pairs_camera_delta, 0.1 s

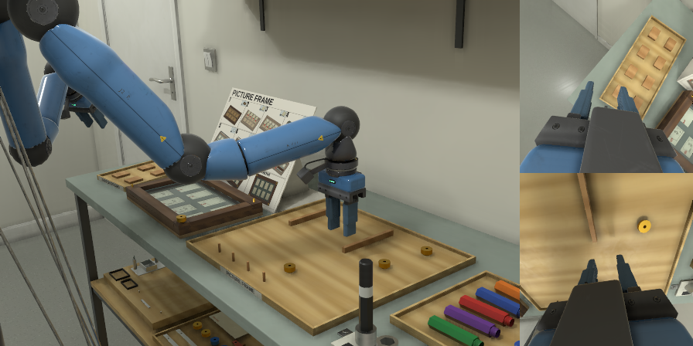R 175 114 1324, 5 95 31, 60 22 -77, 38. L -517 -159 1954, 29 61 74, 90 9 -43, 46. Base. Camera 1470, -5 -95 -31

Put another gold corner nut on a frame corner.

R: position x=+27 y=+3 z=-12 rotation rx=-0.5 ry=-7.4 rz=-3.0 | L: position x=+0 y=+0 z=+0 | base forward=+0 left=+0 turn_left=+0.0
